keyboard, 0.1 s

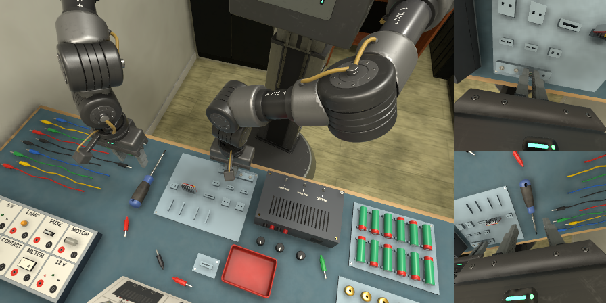R -249 571 333, 0 100 0, -95 0 32, 52. L 4 690 361, 0 100 0, -95 0 32, 9. Base. Camera 719, -1 85 53, 100 2 0

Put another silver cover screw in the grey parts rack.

L> z10
